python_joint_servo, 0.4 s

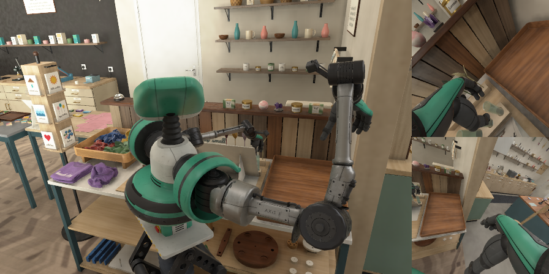R joints 87 70 -22 102 -86 114 -143, 362 -343 605, -1 26 -97, 100 0 -1, 96, tips 15 -12 123, 21 106 124, 4 106 125, -13 107 122, -28 104 102. L joints 64 29 -49 46 33 -60 37, 693 353 162, 0 0 -100, -92 -40 0, 39, tips 15 -20 124, 24 -74 125, 6 -74 125, -10 -40 66, -21 -39 60. Torso joints 355. Base. Camera -322 -779 924, 47 79 -40, 85 -53 -5
right.servo_j([1.519, 1.213, -0.384, 1.789, -1.508, 1.992, -2.498])
right.gripper.move(0.096)
right.move_thumb(0.015, -0.012, 0.123)
right.move_index(0.021, 0.106, 0.124)
right.move_middle(0.004, 0.106, 0.125)
right.move_ring(-0.013, 0.107, 0.122)
right.move_little(-0.028, 0.104, 0.102)
left.servo_j([1.113, 0.507, -0.847, 0.799, 0.575, -1.042, 0.645])
left.gripper.move(0.039)
left.move_thumb(0.015, -0.020, 0.124)
left.move_index(0.024, -0.074, 0.125)
left.move_middle(0.006, -0.074, 0.125)
left.move_ring(-0.010, -0.040, 0.066)
left.move_little(-0.021, -0.039, 0.060)
torso.move(0.355)
base.move(0.000, 0.000, 0.000)

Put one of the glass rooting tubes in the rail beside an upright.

left.servo_j([1.108, 0.487, -0.848, 0.755, 0.568, -1.005, 0.642])
left.gripper.move(0.038)
left.move_ring(-0.010, -0.041, 0.065)
